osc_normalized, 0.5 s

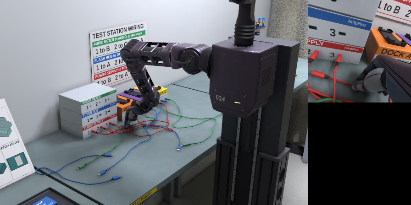R -21 -594 863, 39 -16 -91, -38 -93 0, 0, tips 13 34 106, 14 41 105, 5 37 53, -8 34 48, -18 34 44. Base. Camera 1205 548 1642, -73 -58 -37, -62 78 1

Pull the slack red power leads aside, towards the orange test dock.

[-0.027, 0.001, 0.000, 0.000, 0.000, 0.000, 1.00, 0.000, 0.000, 0.000, 0.000, 0.000, 0.000, 0.000, 0.000, 0.000, -0.006, 0.004, -0.005, -0.003, 0.010, -0.003, 0.000, 0.000, 0.000]
